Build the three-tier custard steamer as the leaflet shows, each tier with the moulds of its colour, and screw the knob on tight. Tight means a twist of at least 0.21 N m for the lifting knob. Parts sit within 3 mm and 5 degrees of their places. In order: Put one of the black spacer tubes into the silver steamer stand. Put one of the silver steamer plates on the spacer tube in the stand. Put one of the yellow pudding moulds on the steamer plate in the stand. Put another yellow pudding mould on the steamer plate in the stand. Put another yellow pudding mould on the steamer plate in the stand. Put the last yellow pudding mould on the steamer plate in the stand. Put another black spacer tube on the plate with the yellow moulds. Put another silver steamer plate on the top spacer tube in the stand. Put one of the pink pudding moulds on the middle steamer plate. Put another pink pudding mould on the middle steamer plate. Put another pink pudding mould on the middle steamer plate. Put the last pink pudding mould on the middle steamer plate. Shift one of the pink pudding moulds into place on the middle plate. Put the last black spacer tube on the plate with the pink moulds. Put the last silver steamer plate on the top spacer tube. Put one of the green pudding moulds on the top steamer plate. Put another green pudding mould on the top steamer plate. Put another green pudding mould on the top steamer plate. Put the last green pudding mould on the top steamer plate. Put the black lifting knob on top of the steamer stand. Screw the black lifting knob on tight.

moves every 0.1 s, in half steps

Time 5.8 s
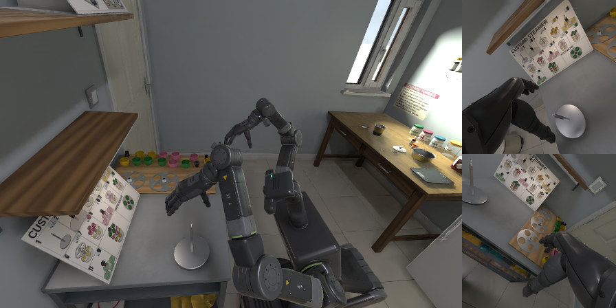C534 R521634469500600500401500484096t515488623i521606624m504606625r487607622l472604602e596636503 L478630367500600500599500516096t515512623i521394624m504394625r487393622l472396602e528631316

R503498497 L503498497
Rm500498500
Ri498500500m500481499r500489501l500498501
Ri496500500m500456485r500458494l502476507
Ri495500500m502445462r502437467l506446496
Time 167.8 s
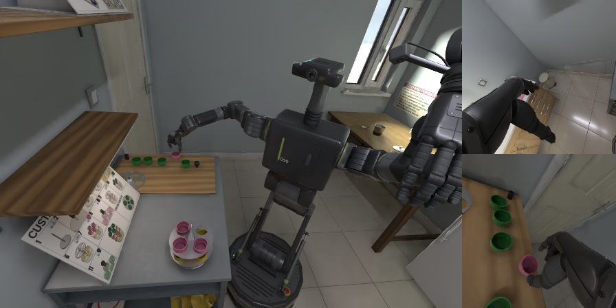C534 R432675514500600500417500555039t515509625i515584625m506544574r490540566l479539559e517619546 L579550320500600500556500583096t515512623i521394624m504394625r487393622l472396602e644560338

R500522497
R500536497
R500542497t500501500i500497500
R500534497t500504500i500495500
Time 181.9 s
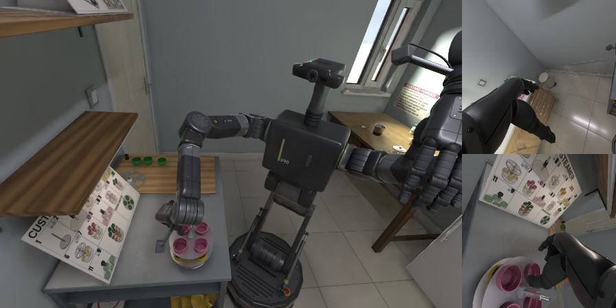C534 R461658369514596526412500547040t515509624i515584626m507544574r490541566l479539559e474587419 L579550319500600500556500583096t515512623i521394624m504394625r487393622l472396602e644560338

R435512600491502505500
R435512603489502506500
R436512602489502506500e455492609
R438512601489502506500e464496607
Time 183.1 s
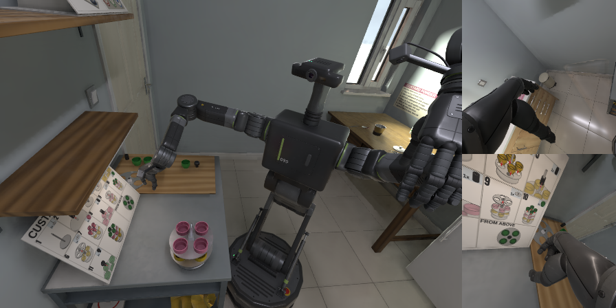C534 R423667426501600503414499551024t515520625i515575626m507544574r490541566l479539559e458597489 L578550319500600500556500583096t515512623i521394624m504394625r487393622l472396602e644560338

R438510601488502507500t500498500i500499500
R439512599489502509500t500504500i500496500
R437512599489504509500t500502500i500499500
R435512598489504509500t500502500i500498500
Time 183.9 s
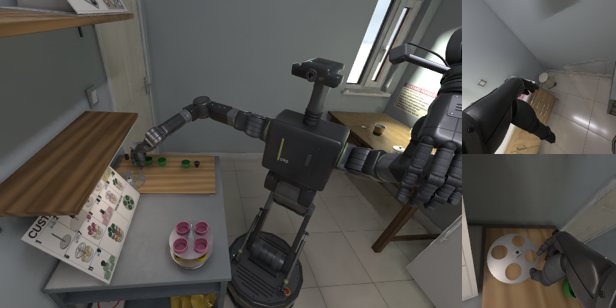C534 R394672467491598485416500554020t515523624i515571625m507544574r490540566l479540559e473608518 L579550319500600500556500583096t515512623i521394624m504394625r487393622l472396602e644560338

R430504594491502508500e521516522
R429504593491502508500e508512509
R429502593492502506500e500500500
R430502591494502505500e486496486
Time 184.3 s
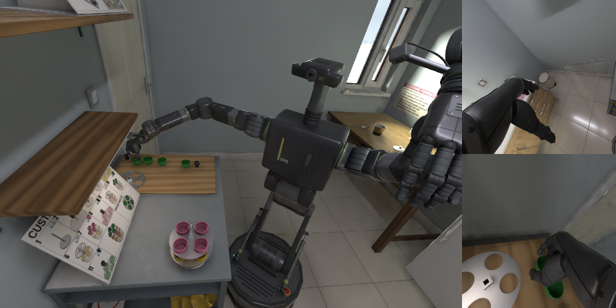C534 R380674486486597479416500555021t515522624i515572625m507544575r490540566l478539560e475610521 L579550320500600500556500583096t515512623i521394624m504394625r487393622l472396602e644560338

R429502590
R436502579
R445504566
R463504543
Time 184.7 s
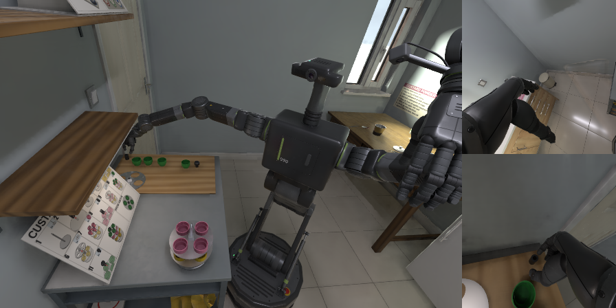C534 R367675503486596477417501555021t515522624i515572625m507544575r490540566l478539560e470607514 L579550320500600499556500583096t515512623i521394624m504394625r487393622l472396602e644560338

R478504523
R494502508
hold
R502498499498502501500
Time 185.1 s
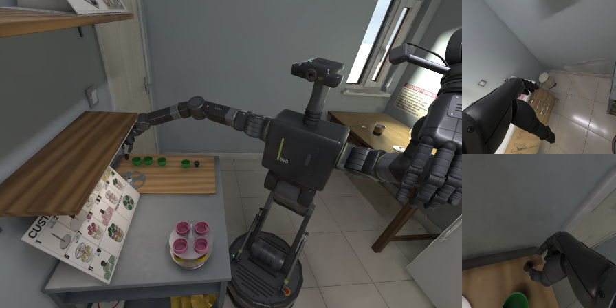C534 R364676507485596477417500555021t515522624i515572625m507544575r490540566l478539560e467606510 L579550319500600500556500583096t515512623i521394624m504394625r487393622l472396602e644560338

hold
hold
hold
R503496497
R502496496
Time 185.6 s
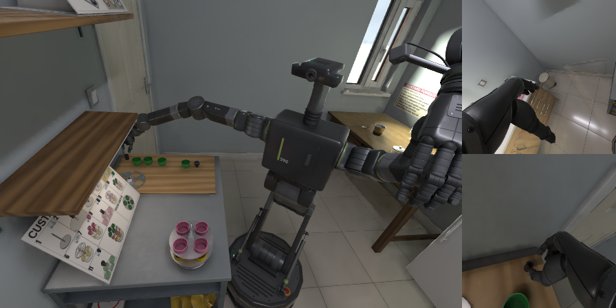C534 R363676507484596477417500556021t515522624i515572625m507544575r490540566l478539560e467606510 L579550319500600500556500583096t515512623i521394624m504394625r487393622l472396602e644560338

R500504490
R497516484503498500500
R499532486
R501542492t500503500i500498500
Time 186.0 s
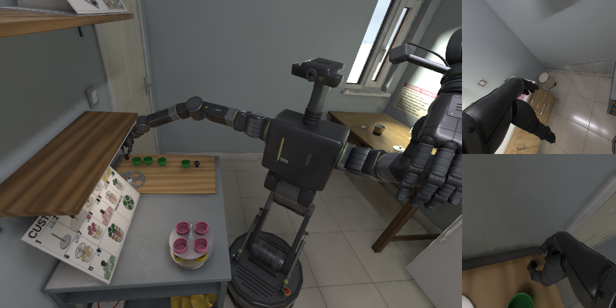C534 R363680505485596478417500555021t515522624i515572625m507544575r490540566l478539560e465606506 L579550319500600500556500583096t515512623i521394624m504394625r487393622l472396602e644560338

R503538497t500505500i500496500
R503524497t500505500
R502508499t500504500i500496500
Rt500504500i500496500
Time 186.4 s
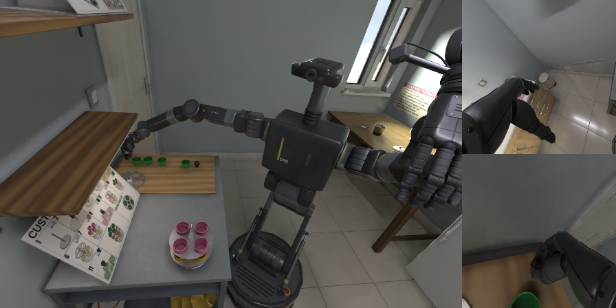C534 R363686504485596478417500555014t515527624i515568625m507544575r490540566l478539560e463607502 L579550319500600500556500583096t515512623i521394624m504394625r487393622l472396602e644560338

Rt500504500i500496500
R503496497t500504500i500496500
Rt500504500i500496500
Rt500504500i500495500
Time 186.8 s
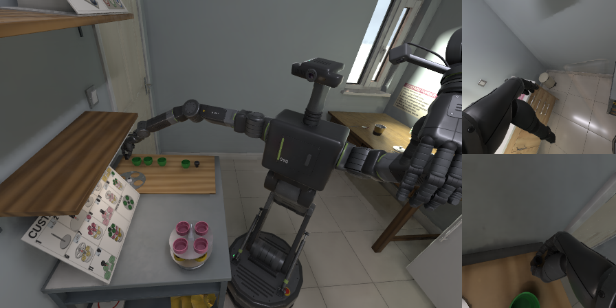C534 R363686504485596478417499555008t515530624i515565626m507544575r490540566l478539560e463607502 L579550319500600500556500583096t515512623i521394624m504394625r487393622l472396602e644560338

Rt500503499i500497499m500500499r500500499l501500499
Rt500507498i501493498m500500497r500500497l501500498
R505496496t500509497i501491497l501500497
R505496493m500500497r500500497
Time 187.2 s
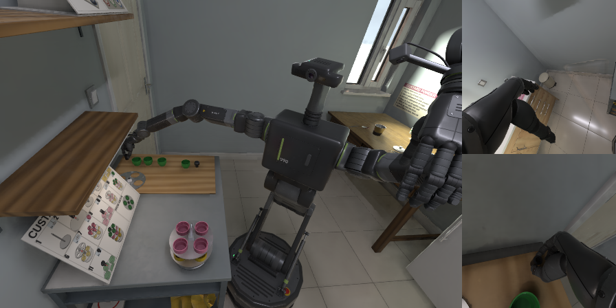C534 R363686504485596478417500555007t515531624i515563625m507544572r490540564l479539558e463607502 L579550319500600500556500583096t515512623i521394624m504394625r487393622l472396602e644560338

Rt500510497i501490497m500500497r500500497l500500497
Rm500500497r500500497
Rm500500497r500500497l500500498
Rm500500497r500500497l501501498
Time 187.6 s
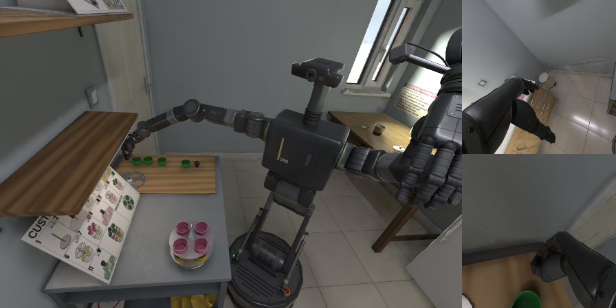C534 R363686504485596478417500555007t515532624i515563625m507544569r490540561l479540555e463607502 L579550319500600500556500583096t515512623i521394624m504394625r487393622l472396602e644560338

R503492497
R507480489m500500497r500501497l500501498
R514464476499500498500
R525446458499496498500m500500497l500500498
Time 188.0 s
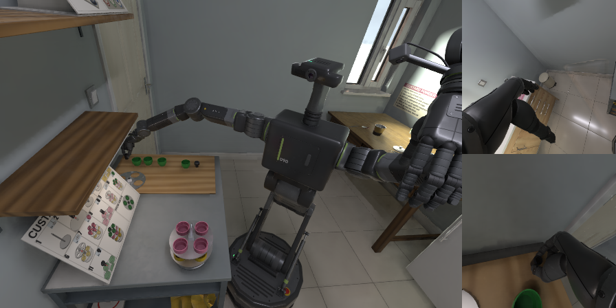C534 R364684503485596478417500555007t515532624i515563625m507544566r491540558l479541553e465606506 L578550319500600500556500583096t515512623i521394624m504394625r487393622l472396602e644560338

R537440441500494500500e538502565
R553450425501490502500m500501498r499501499l500501499e536500556 Le501498502
R565468412500488500500
R576486406500486500500
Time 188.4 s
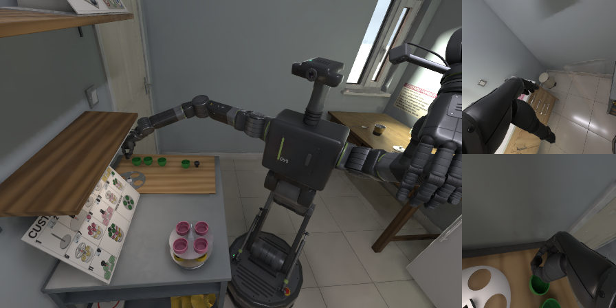C534 R373674489486596477414500551007t515532624i515563625m507545563r490541556l478541551e472606517 L579550319500600500556500583096t515512623i521394624m504394625r487393622l472396602e644560338

R578492402500484500500r500502499
R577500405499482498500
R577500405499482498500
R577500408499482498500
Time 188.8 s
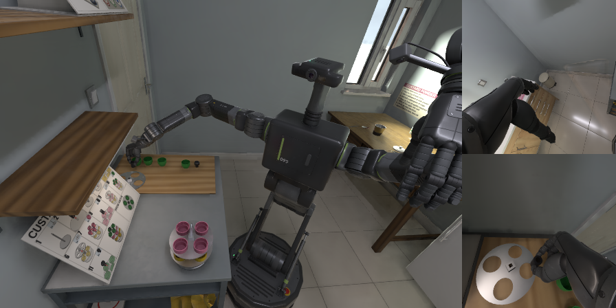C534 R388673469488596475409499541007t515532624i515563625m507545563r490543556l478542551e475606521 L579550319500600500556500583096t515512623i521394624m504394625r487393622l472396602e644560338

R577496408500482497500
R575490409500482497500
R577486408499480498500
R577482411500480500500
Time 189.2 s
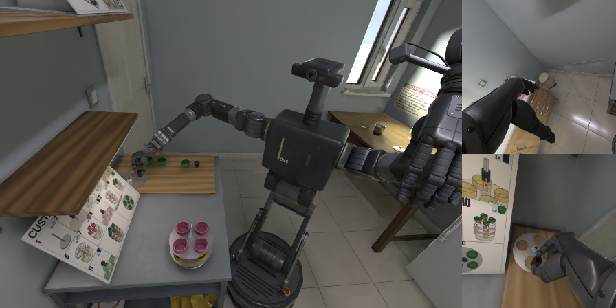C534 R404671451492596474404500529007t515532624i515563625m507545563r490543556l478542551e474605521 L579550319500600500556500583096t515512623i521394624m504394625r487393622l472396602e644560338

R575476412500480500500
R575470412500480500500
R574468413499480498500
R575466412499480498500
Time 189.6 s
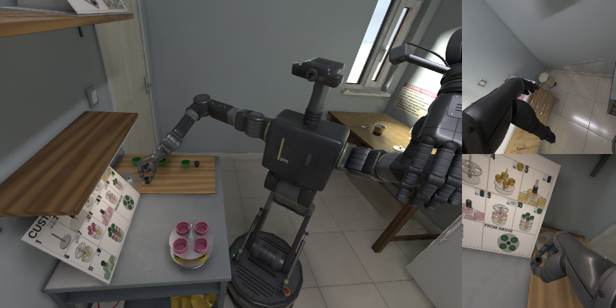C534 R417667436494596473402499518007t515532624i515563625m507545563r490543556l478542551e471605517 L579550319500600500556500583096t515512623i521394624m504394625r487393622l472396602e644560338

R575464415502480499500
R576464414502478499500
R576464414500480500500
R576464414499480498500
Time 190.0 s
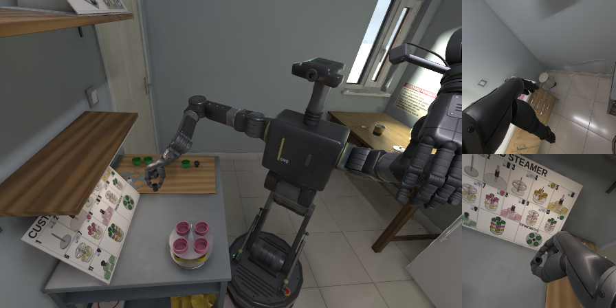C534 R432660419499596473400500503007t515532624i515563625m507545563r490543556l478542551e466604508 L579550319500600500556500583096t515512623i521394624m504394625r487393622l472396602e644560338

R575464415499480498500e468486436 Le500500500
R575464415500482500500e469480427
R575462415500482500500e469478422
R576464416500482500500e474480415
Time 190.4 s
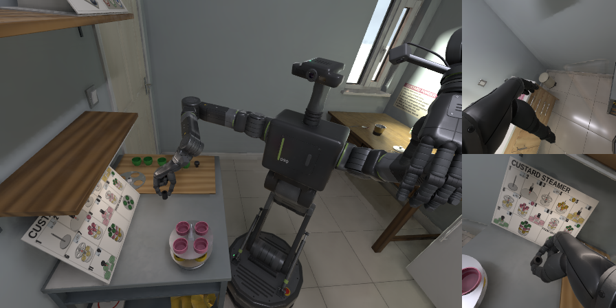C534 R449652400503596473401500489007t515532624i515563625m507545563r490543556l478542551e460601494 L579550319500600500556500583096t515512623i521394624m504394625r487393622l472396602e644560338

R573464416500484500500e479476411
R576464414499484498500e484470402
R575464415499484498500e489472402
R576462416500486500500
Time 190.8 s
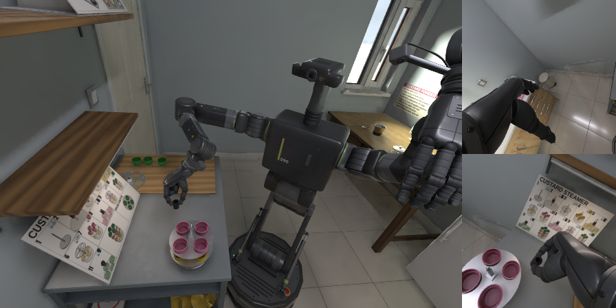C534 R464646383506596473403500478007t515532624i515563625m507545563r490543556l478542551e456595475 L579550319500600500556500583096t515512623i521394624m504394625r487393622l472396602e644560338

R572466420500488500500
R565474428500490500500
R551486442499492498500
R535498464
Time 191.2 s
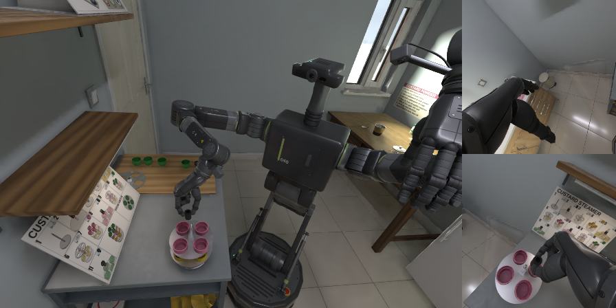C534 R477641368508596474404500471007t515532624i515563625m507545563r490543556l478542551e457592457 L579550319500600500556500583096t515512623i521394624m504394625r487393622l472396602e644560338

R516506482
R506504495
hold
Rt502509498
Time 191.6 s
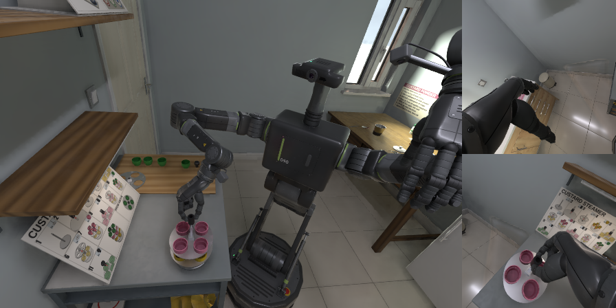C534 R479642365509596474405501470007t515532624i515563625m507545563r490543556l478542551e458592453 L579550319500600500556500583096t515512623i521394624m504394625r487393622l472396602e644560338

hold
hold
hold
R500498503
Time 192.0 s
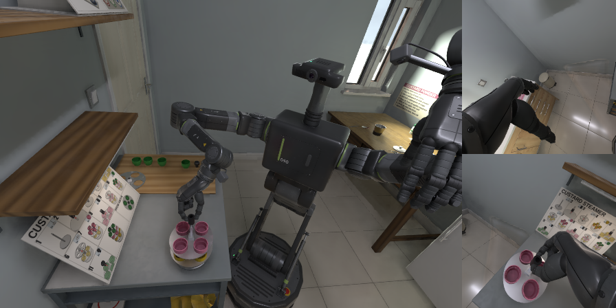C534 R479642365509596473405501470007t516532624i515563625m507545563r490543556l478542551e458592453 L579550319500600500556500583096t515512623i521394624m504394625r487393622l472396602e644560338

R499500506
hold
hold
Rt499509497
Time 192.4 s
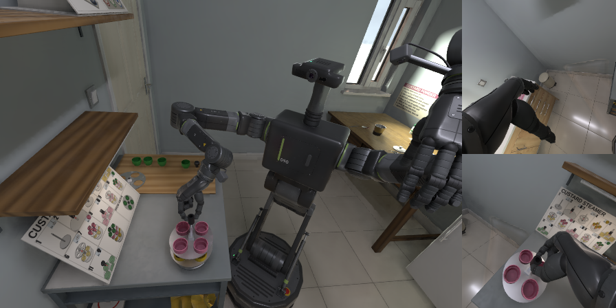C534 R479642366509596473405501470007t516532624i515563625m507545563r490543556l478542551e457593454 L579550319500600500556500583096t515512623i521394624m504394625r487393622l472396602e644560338

hold
hold
hold
hold
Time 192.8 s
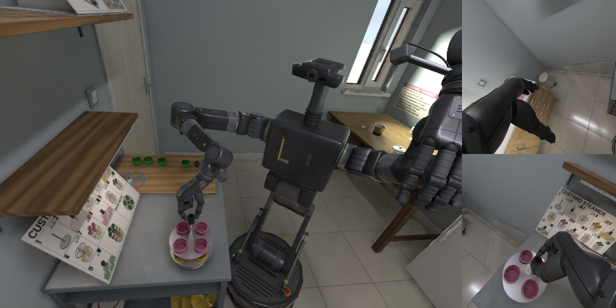C534 R479642366509596473405501470007t515532624i515563625m507545563r490543556l478542551e457593454 L579550319500600500556500583096t515512623i521394624m504394625r487393622l472396602e644560338

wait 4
R498500501501500502500
R498504501
R501508502e500500497
R501510502e500498500
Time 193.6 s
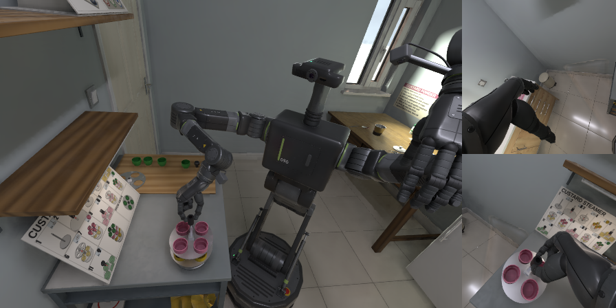C534 R479643366508596474405500470007t515532624i515563625m507545563r490543556l478542551e457593454 L579550319500600500556500583096t515512623i521394624m504394625r487393622l472396602e644560338

R501510502
R501510502
R503510503
R501510502
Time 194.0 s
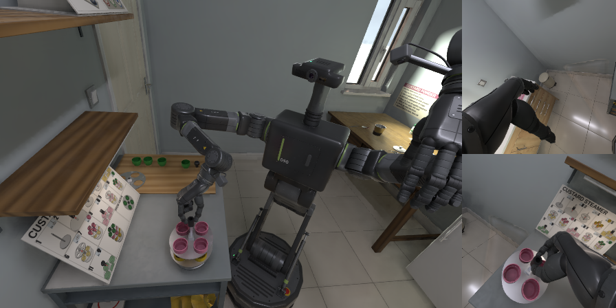C534 R479646366508596474405500470007t515532624i515563625m507545563r490543556l478542551e457593453 L579550319500600500556500583096t515512623i521394624m504394625r487393622l472396602e644560338

R501510502
R501510502
R501510502
R501510502
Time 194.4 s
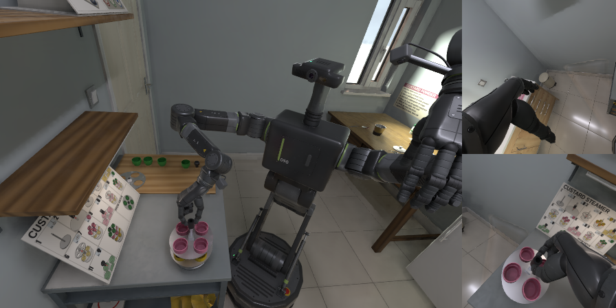C534 R479648366508596474405500470007t515532624i515563625m507545563r490543556l478542551e457594453 L579550319500600500556500583096t515512623i521394624m504394625r487393622l472396602e644560338

R501508502
hold
hold
hold
R500512503
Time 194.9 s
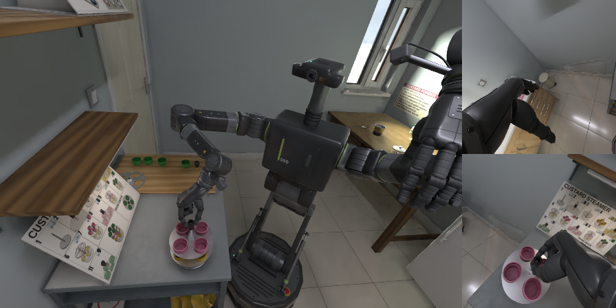C534 R479649366508596474405500470007t515532624i515563625m507545563r490543556l478542551e457595453 L579550319500600500556500583096t515512623i521394624m504394625r487393622l472396602e644560338

R500528503
R500544503
R501546502
R501536502e501514494
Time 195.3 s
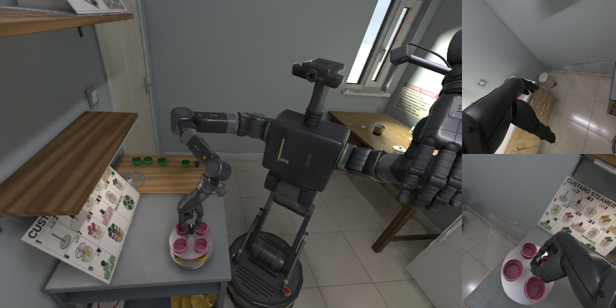C534 R479656366508596474405500470007t515531624i515563625m507545563r490543556l478542551e457599452 L579550319500600500556500583096t515512623i521394624m504394625r487393622l472396602e644560338

R501520502t501507498i501493498e500506497
R500508503t500502499i500498499
Rt500499500i500501500
Rt500499500i500501500
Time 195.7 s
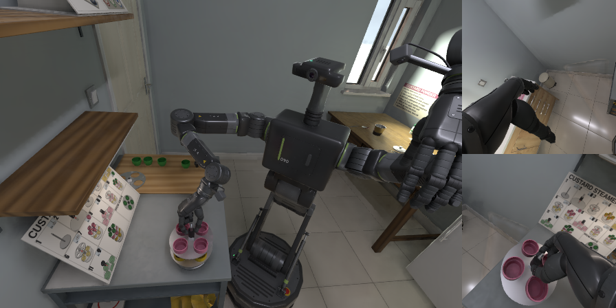C534 R479660366508596474405500470009t515530624i515564625m507545563r490543556l478542551e457600452 L579550319500600500556500583096t515512623i521394624m504394625r487393622l472396602e644560338

Rt500498500i500502500
Rt500498500i500502500
Rt500494500i500506500m500500502r500499501l500499501
Rt500493500i500506500m500499505r500499502l500500503
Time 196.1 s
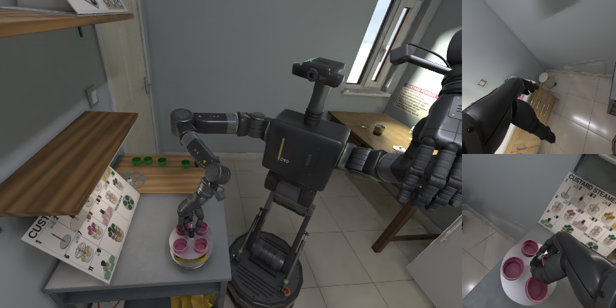C534 R479660366508596474405500470013t515527624i515567625m507545563r490543556l478542551e457600452 L579550319500600500556500583096t515512623i521394624m504394625r487393622l472396602e644560338

Rm499498507r500498506l500499503
Rm499499507r500499504l501497504
Ri500501500m499500506r500499507l501498505
Rm500500502l500500503
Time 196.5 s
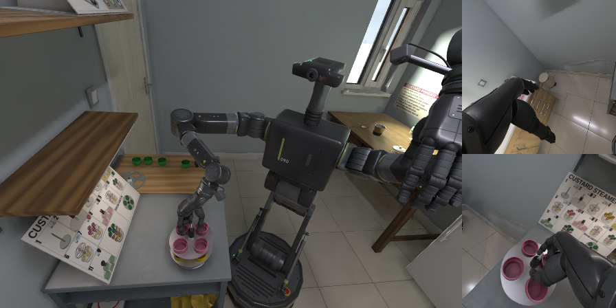C534 R479660366508596474405500470020t515522624i515572625m506543572r490541562l479539556e457600452 L579550319500600500556500583096t515512623i521394624m504394625r487393622l472396602e644560338

Rm500500502l500501503
Rm500500502r500500502l500500502
hold
hold
R499492514
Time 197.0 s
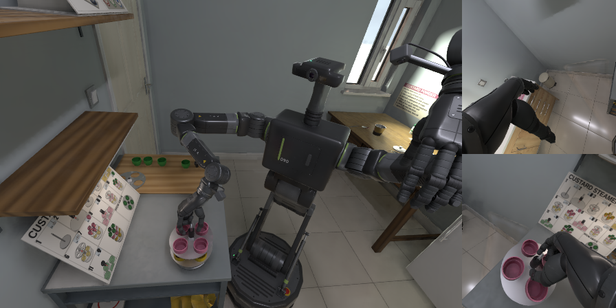C534 R479660366508596474405500470021t515522624i515572625m506543574r490541566l478539559e457600452 L579550319500600500556500583096t515512623i521394624m504394625r487393622l472396602e644560338

R491486530
R479480556
R468480578500498500500
R454490592500496500500
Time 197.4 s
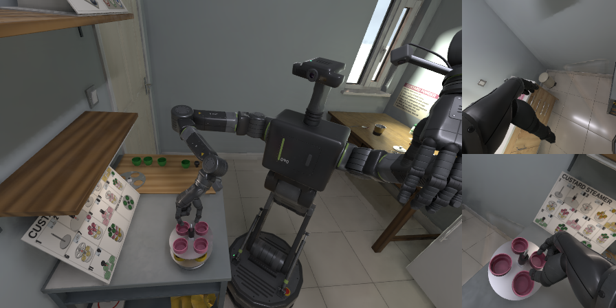C534 R475657376508596474405500470021t515522624i515572625m506543574r490541566l478539559e456600464 L579550319500600500556500583096t515512623i521394624m504394625r487393622l472396602e644560338

R441504595500494500500e506508635
R433518594500494500500e517510639
R432520590500494500500
R430522589500492500500
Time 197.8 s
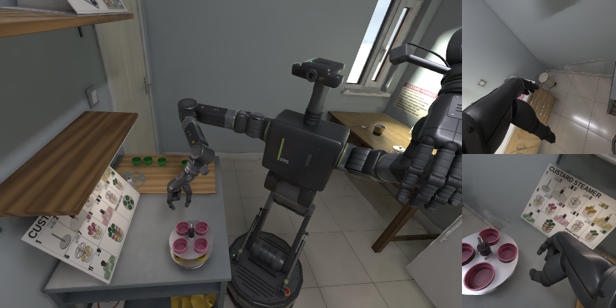C534 R462660394510596474406500466021t515522624i515572625m506543574r490541566l478539559e459602491 L579550319500600500556500583096t515512623i521394624m504394625r487393622l472396602e644560338

R430524589500492500500
R430524589500492500500
R432524587500494500500
R431524586498494501500
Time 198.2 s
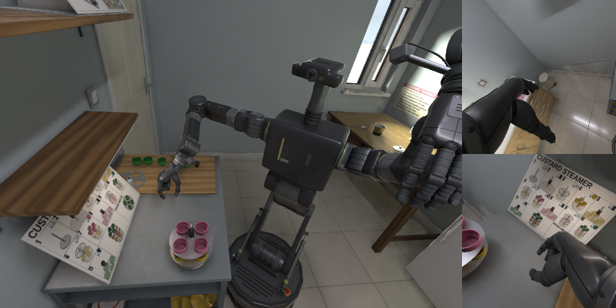C534 R448665412511596475408500461021t515522624i515572625m506543574r490541566l478539559e468605512 L579550319500600500556500583096t515512623i521394624m504394625r487393622l472396602e644560338

R429524587498492501500
R428522588500492500500e547506557
R429522587500492500500e539506548
R425522582500492500500e531504531
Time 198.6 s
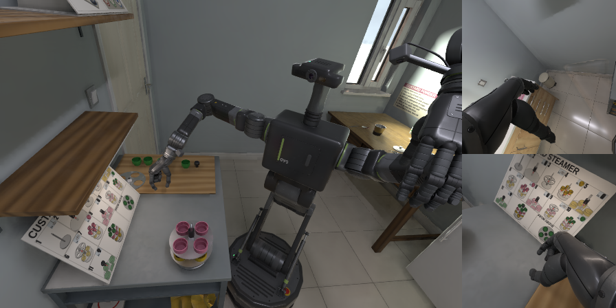C534 R433670430513596475410500456021t515522624i515572625m506543574r490541566l478539559e478606524 L579550319500600500556500583096t515512623i521394624m504394625r487393622l472396602e644560338

R420518579501492502500e518498519
R412514573501492502500e504500505
R406512565501492502500
R401508553501492502500
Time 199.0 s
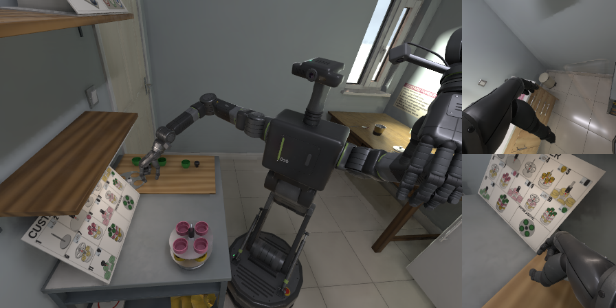C534 R416673445514596475413500451021t515522624i515572625m506543574r490541566l478539559e479606526 L579550320500600499556500583096t515512623i521394624m504394625r487393622l472396602e644560338

R397504548501494502500
R397500541500494500500
R396500537500494500500
R406502531
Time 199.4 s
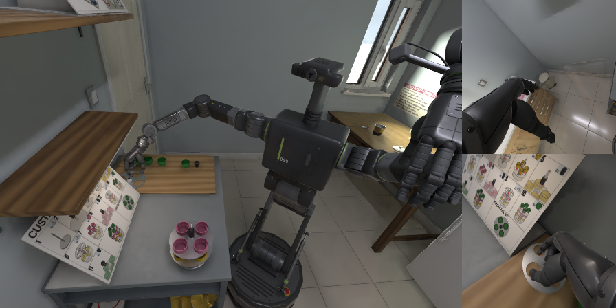C534 R398674453516596476415501448021t515522624i515572625m506543574r490541566l478539560e471606517 L579550319500600499556500583096t515512623i521394624m504394625r487393622l472396602e644560338

R422506525500498503500
R453512515
R481514505
R498510501501500502500
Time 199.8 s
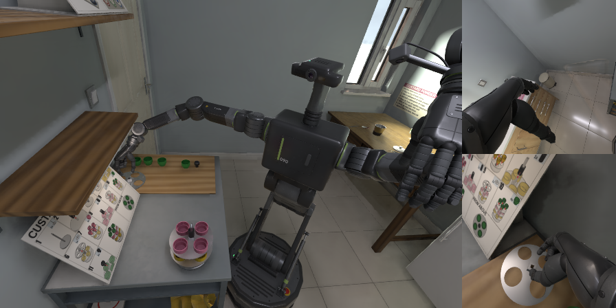C534 R384677457516596476416500446021t515522624i515572625m506543574r490541566l478539560e465605507 L578550319500600500556500583096t515512623i521394624m504394625r487393622l472396602e644560338

hold
R503498500
hold
hold
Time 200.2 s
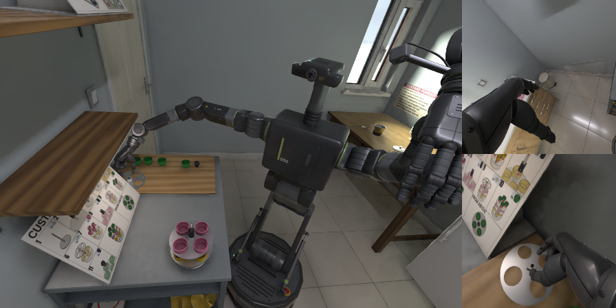C534 R384678458515596476416500446021t515522624i515572625m506543574r490541566l478539560e465605506 L579550319500600500556500583096t515512623i521394624m504394625r487393622l472396602e644560338

hold
hold
R505496496
hold
hold
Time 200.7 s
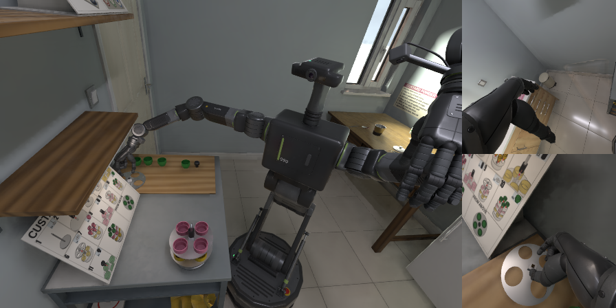C534 R384678457515596476416500446021t515522624i515572625m506543574r490541566l478539560e465605507 L579550319500600500556500583096t515512623i521394624m504394625r487393622l472396602e644560338

R502496499
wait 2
R502508499
R500522500
R500538500
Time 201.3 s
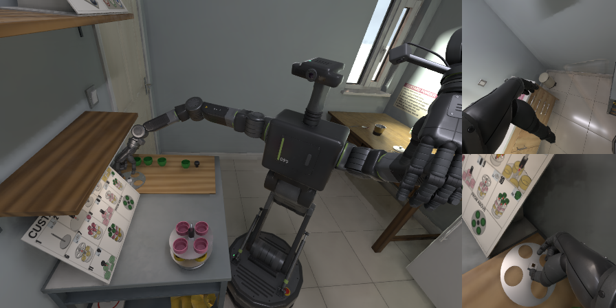C534 R384681457515596476416500446021t515522624i515572625m506543574r490541566l478539560e465606506 L579550319500600500556500583096t515512623i521394624m504394625r487393622l472396602e644560338

R502544499503500500500t500502500i500498500
R502538499t500504500i500496500
R502522499
Rt500504500i500496500
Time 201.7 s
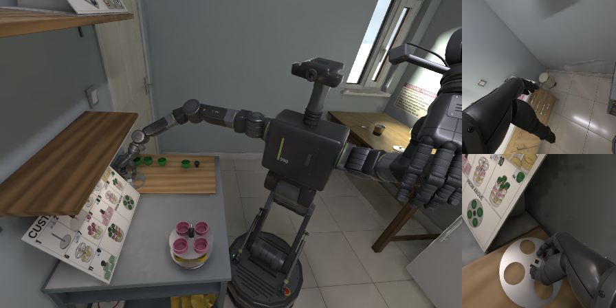C534 R384688457515596477416500446016t515525624i515569625m506543574r490541566l478539560e463607502 L578550319500600500556500583096t515512623i521394624m504394625r487393622l472396602e644560338

R503500500t500503500i500496500
Rt500503500i500496500
Rt500503500i500496500
Rt500503500i500496500
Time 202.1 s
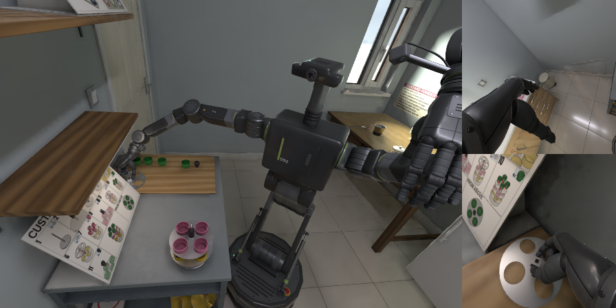C534 R384688457515596477416500446011t515528624i516565625m506543574r490541566l478539560e463608502 L579550319500600500556500583096t515512623i521394624m504394625r487393622l472396602e644560338

Rt500499500i500496500
Ri500496500
Ri500495500
Rt500503500i500498499
